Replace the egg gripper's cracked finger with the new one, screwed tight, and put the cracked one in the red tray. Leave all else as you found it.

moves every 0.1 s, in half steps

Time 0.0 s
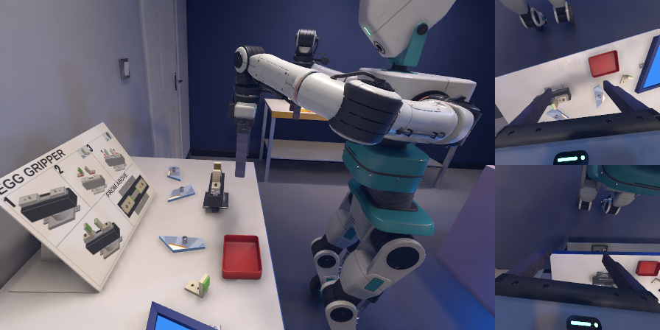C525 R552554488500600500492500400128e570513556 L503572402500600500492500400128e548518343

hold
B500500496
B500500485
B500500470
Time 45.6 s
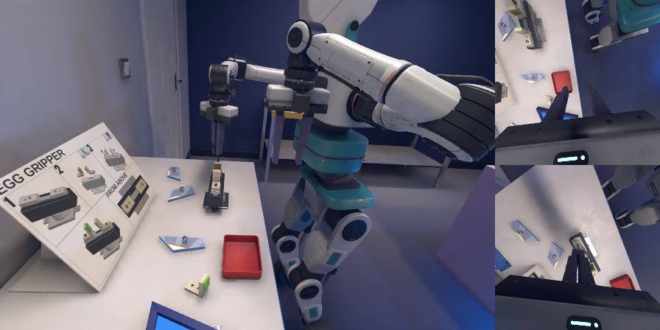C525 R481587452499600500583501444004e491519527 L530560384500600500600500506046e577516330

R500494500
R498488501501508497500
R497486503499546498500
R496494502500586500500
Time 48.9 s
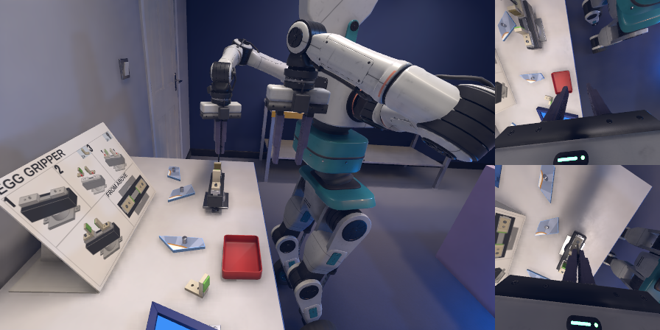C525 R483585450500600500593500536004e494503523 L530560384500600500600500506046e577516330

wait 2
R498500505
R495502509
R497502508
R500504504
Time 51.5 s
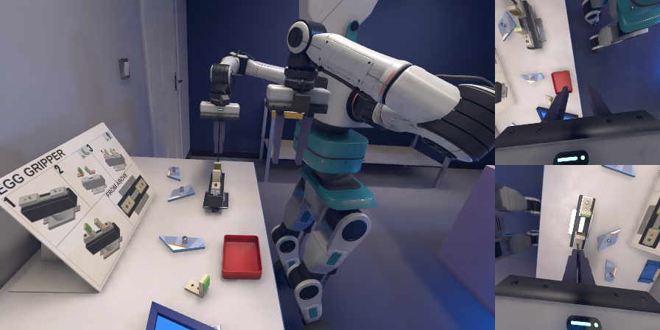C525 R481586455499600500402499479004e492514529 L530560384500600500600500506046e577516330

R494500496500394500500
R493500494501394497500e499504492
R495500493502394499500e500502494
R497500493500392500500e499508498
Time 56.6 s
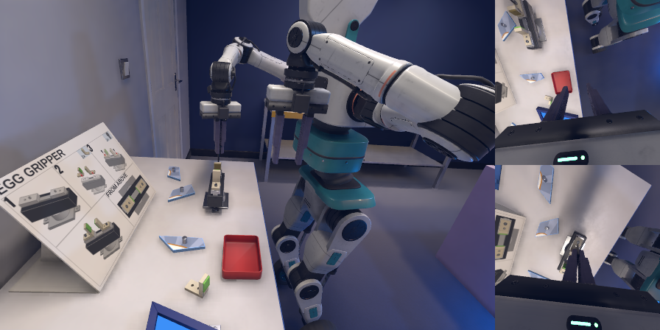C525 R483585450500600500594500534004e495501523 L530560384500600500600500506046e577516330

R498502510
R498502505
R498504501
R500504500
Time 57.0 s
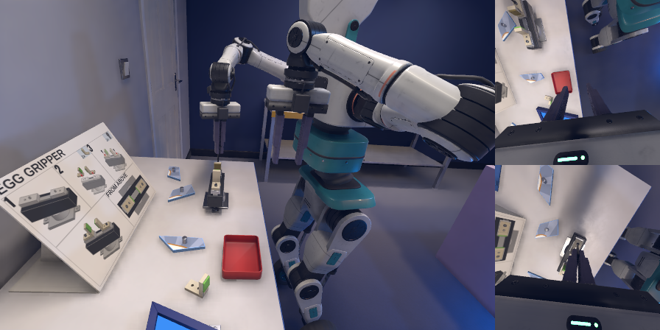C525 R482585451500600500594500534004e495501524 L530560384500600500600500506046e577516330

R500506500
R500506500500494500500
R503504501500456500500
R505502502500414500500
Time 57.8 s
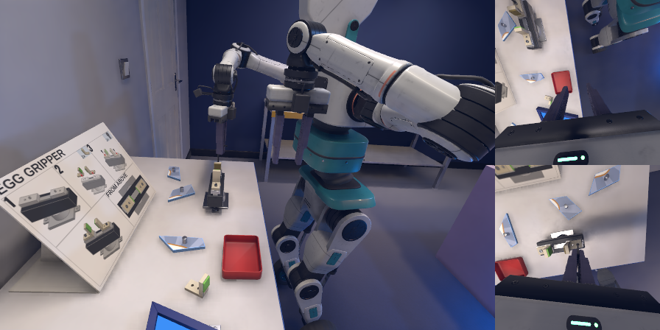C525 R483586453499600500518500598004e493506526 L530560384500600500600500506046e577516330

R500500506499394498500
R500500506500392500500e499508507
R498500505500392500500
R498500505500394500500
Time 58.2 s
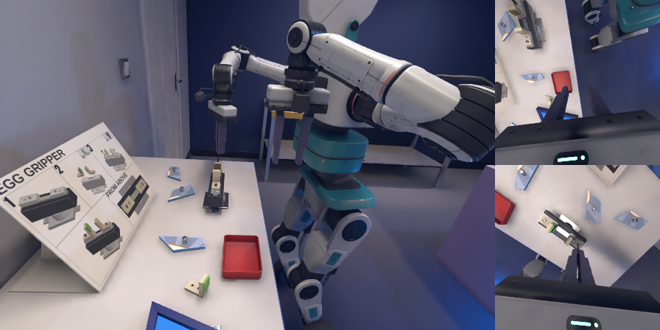C525 R483586454500600500440500580004e493509528 L530560384500600500600500506046e577516330

R495500504500394500500
R494500502500392500500
R494500502500394500500
R494500500500394500500
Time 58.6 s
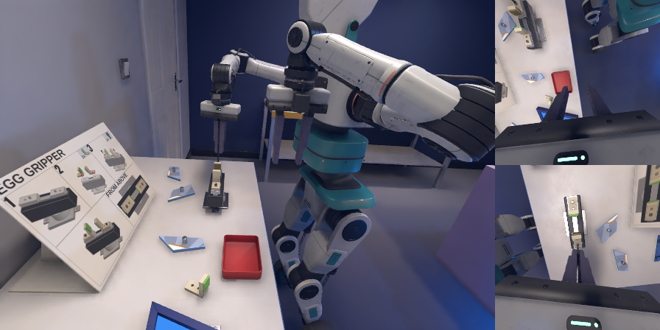C525 R482586455499600500401499512004e492512529 L530560384500600500600500506046e577516330

R493500499500392500500
R495500498500394500500e498506496
R494502496500394500500
R494502496499392498500
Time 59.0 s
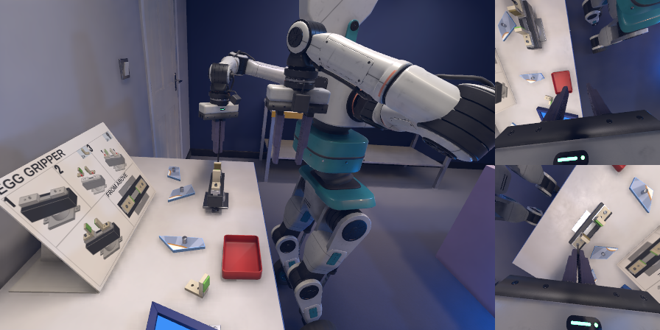C525 R480586455500600500423500436004e492514529 L530560384500600500600500506046e577516330

R495502493499392498500
R497502493500394500500
R499502492500394500500
R499502492500394500500
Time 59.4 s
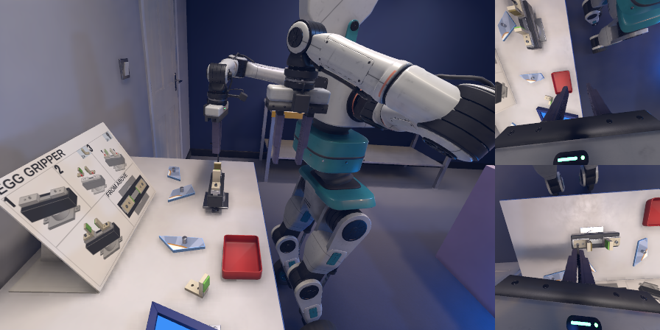C525 R480586453500600500494500400004e491517528 L530560384500600500600500506046e577516330

R501502493500394500500e500502494
R503502492500392500500
R503500492500392500500
R504500494500402500500
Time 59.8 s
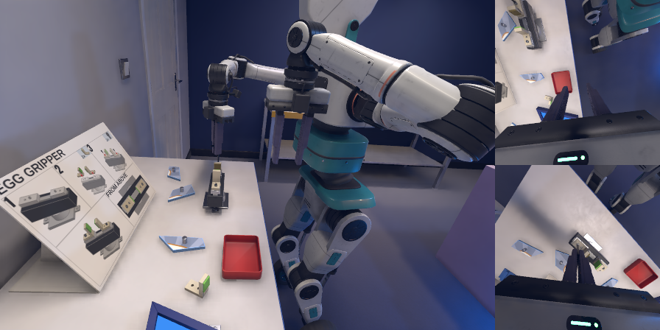C525 R480586452500600501568500427004e491518526 L530560384500600500600500506046e577516330

R504500498498440501500
R502500499498478501500
R500500500
hold
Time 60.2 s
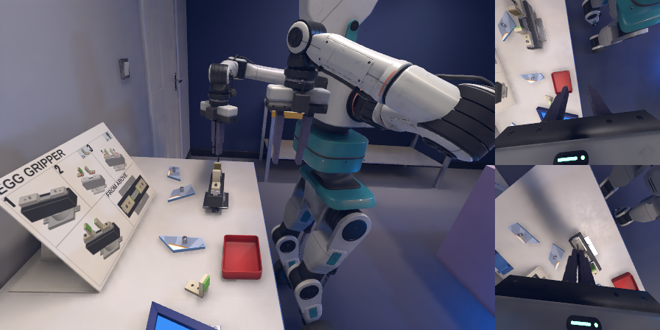C525 R481586452500600500580500440004e491518526 L530560384500600500600500506046e577516330

R500498500
R500486500
R500470500500502500500 L499500503
R500448500500506500500 L490504513
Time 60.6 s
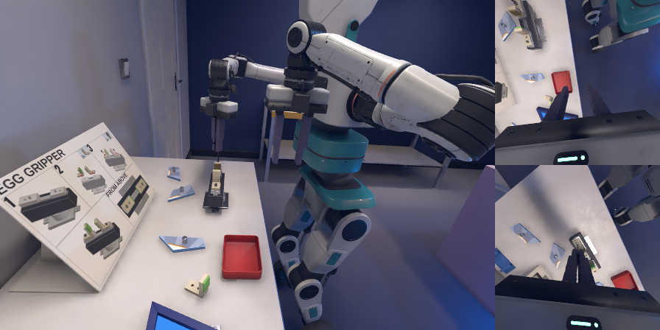C525 R481583452500600500580500440004e491517526 L530560384500600500600500506046e576516330

R502430504500510500500 L478510526
R507420527502516499500 L464516548
R516422554502520499500 L448522567
R527448584499520498500e517472582 L437526583
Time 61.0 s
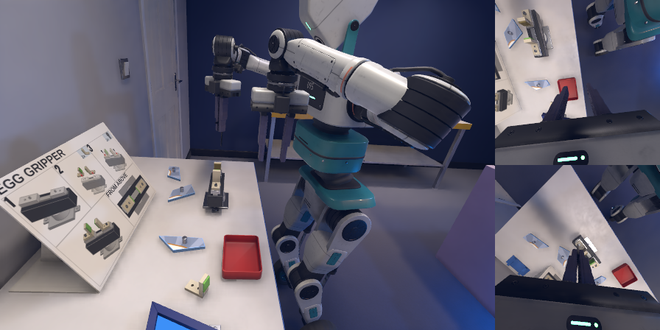C525 R483565460499600500571500430004e493509531 L520564396500600500600500506046e563514334

R534478607499520498500e524486605 L429528590
R538492616501520497500 L426530594
R538492616501518497500 L425530596e406496572
R537492615501518497500 L425532594e414498579
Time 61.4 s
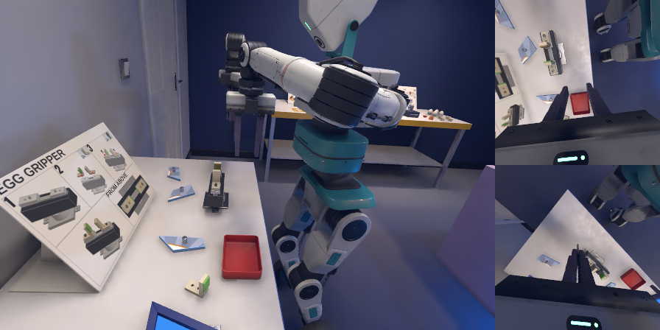C525 R491562485499600499560499420004e500508556 L504570417501600500600499505046e540513349

R539494614502518499500 L425530594e424504582
R539494614504518498500 L426530594e430510588
R536494611503518497500 L428532593e440510590
R534494601501516497500 L436534581
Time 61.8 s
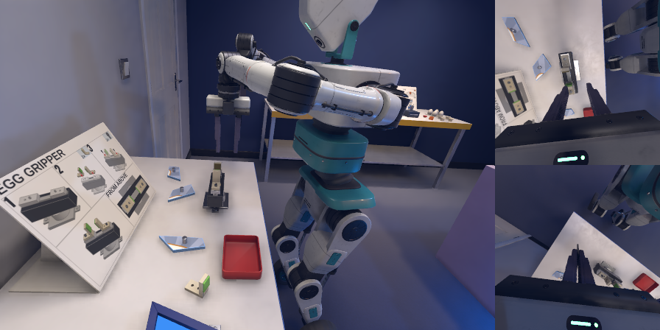C525 R499561509500600499549500413004e515511578 L489578437501600499600499506046e524515369

R529494585502512499500 L447538565
R521496561502510499500 L465546541
R514498538 L479554522
R507500517502502499500 L490560508
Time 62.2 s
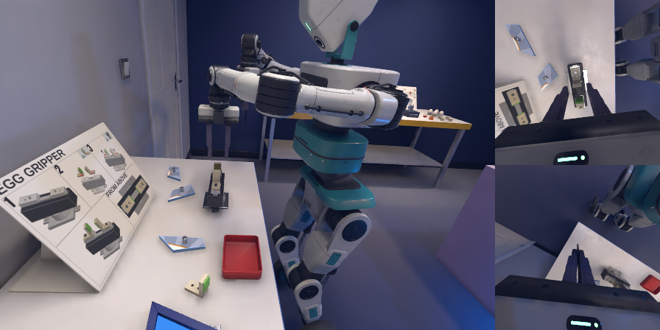C525 R503560521500600500543500410004e527515588 L482588445501600500600499505046e519520380

R502500506 L496560502
L499552498
L499538498
L500520500
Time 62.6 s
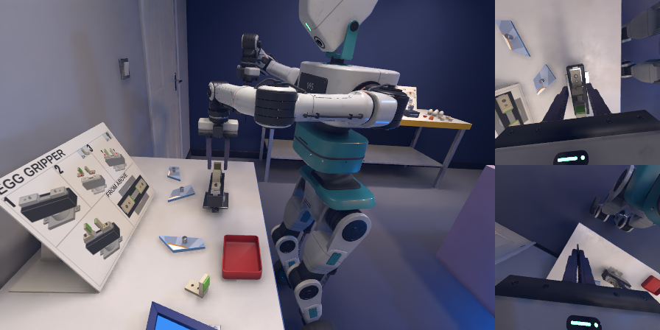C525 R503560521500600500543500410004e527515589 L482599445500600500600500505046e518525380

hold
hold
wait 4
L499500498
L499500498500502500460
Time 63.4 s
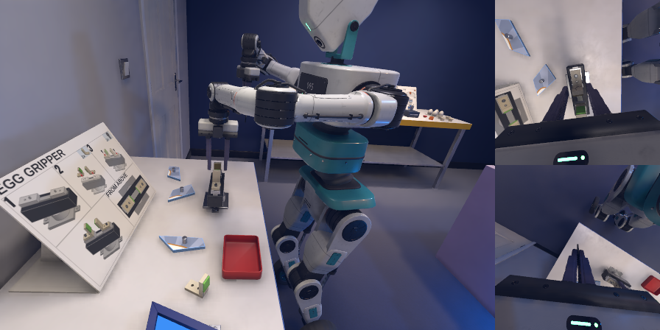C525 R503560521500600500543500410004e527515589 L482599445500600500600500505046e518526380

L501500497500502500460
L502500499500500500460
L500500500
hold
hold
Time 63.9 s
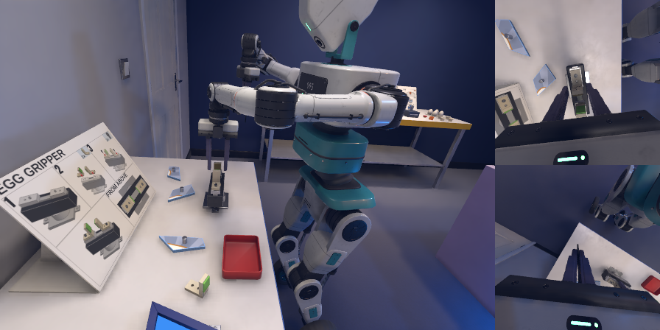C525 R503560521500600500543500410004e527515589 L482599445500600500600500505046e518526379

hold
L500500500500500500468
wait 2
L500498500
L500494500
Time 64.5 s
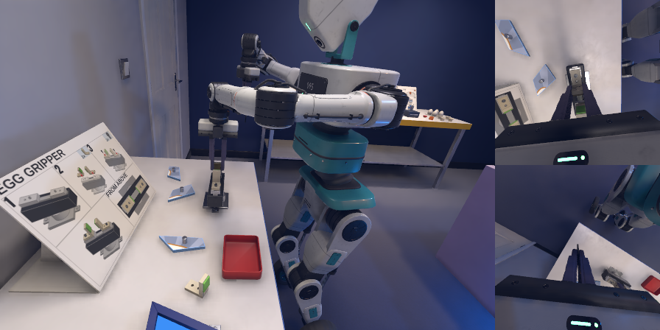C525 R503560521500600500543500410004e527515589 L482599445500600500600500505025e518526380

L500490500
L500488500
L500488500
L500492500
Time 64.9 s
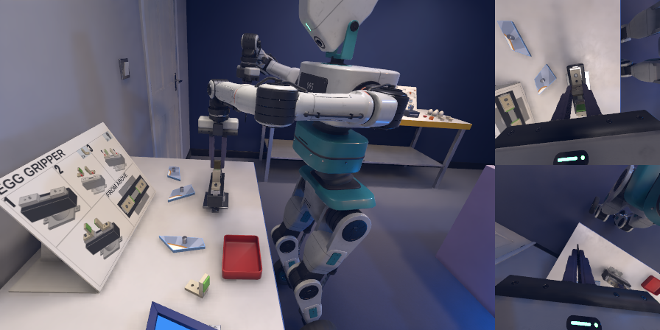C525 R503560521500600500543500410004e527515589 L482596445500600500600500505025e518524379

hold
hold
L500482500
L501460497500496500500
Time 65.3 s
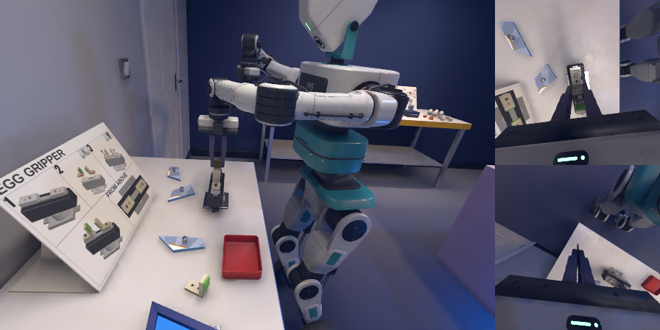C525 R503560521500600500543500410004e527515589 L482594445500600500600500505025e518524379

L504432490500490500500
L509418475500484500500
L523442436500480500500
L537476396499478498500
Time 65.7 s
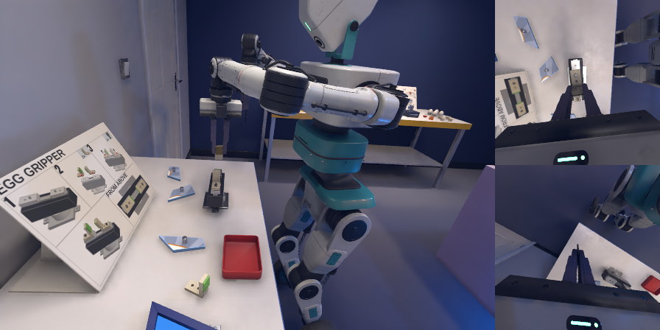C525 R503560521500600500543500410004e527515589 L483581441499600500599501514025e522516372

L542498378501478497500
L543508376499480498500
L544520377499480498500
L544534382499480498500e585516417
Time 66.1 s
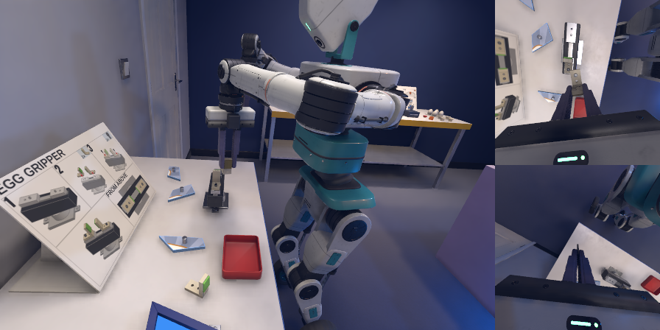C525 R503560521500600500543500410004e527515589 L494581411499600501595501532025e538519350

L541548385499478498500e590518425
L540556388499478498500
L539560391499480498500
L538560393497480499500
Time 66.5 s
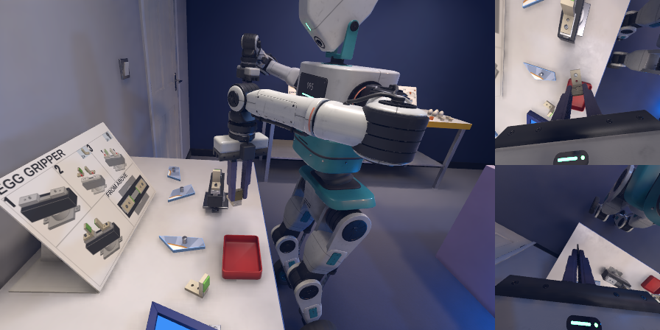C525 R503560521500600500543500410004e527515589 L503593386500600501588500547025e558524335

L535556403498482501500
L532550415500484500500
L521536437500488500500
L513522460497492499500
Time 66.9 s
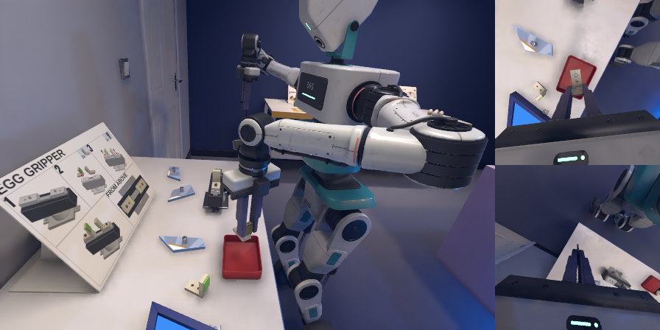C525 R503560521500600500543500410004e527515589 L509603369500600501583500556025e574528330

L506510482
hold
L500498500
hold
hold
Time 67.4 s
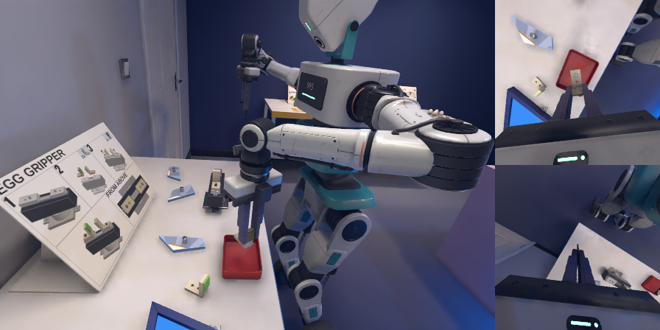C525 R503560521500600500543500410004e527515589 L510605365500600500581500558025e575528329

hold
L500516500
L500536500
L502554499501500502500
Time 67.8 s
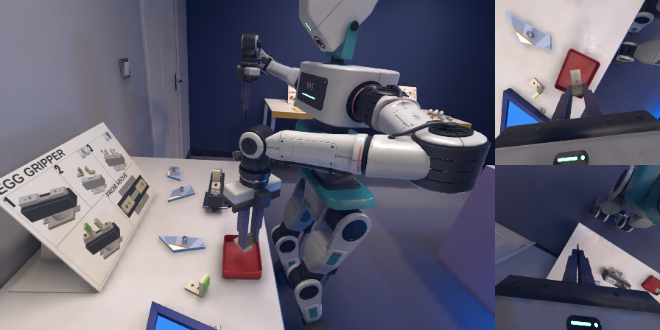C525 R503560521500600500543500410004e527515589 L510610365500600500581500558025e575529330

L502560499
L501548497e494508502
L500532500500500500500e492500501
Re503496501 L498520501
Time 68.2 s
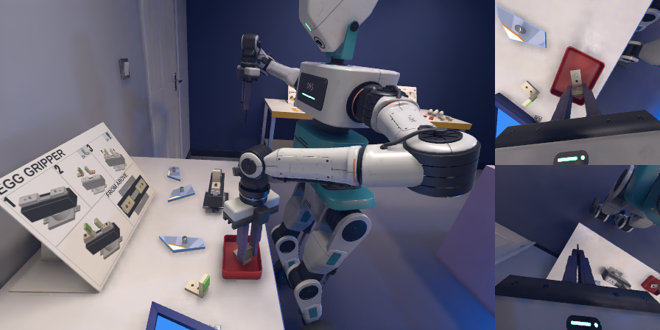C525 R503560521500600500543500410004e527516589 L510620365500600500581500558025e574531330

L500516500500500500515
L502508499500500500511
hold
L500502500
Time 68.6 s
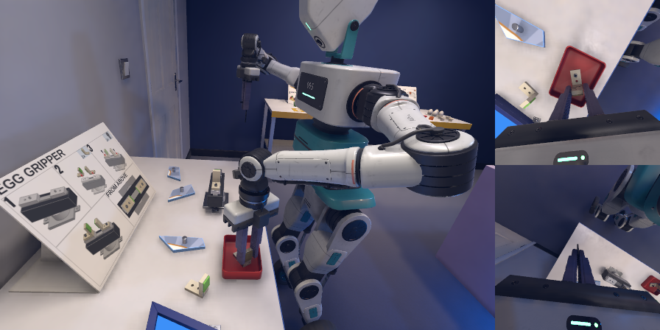C525 R503560521500600500543500410004e527515589 L510621365500600500581500558040e573531330

hold
hold
L498500501
L493504509
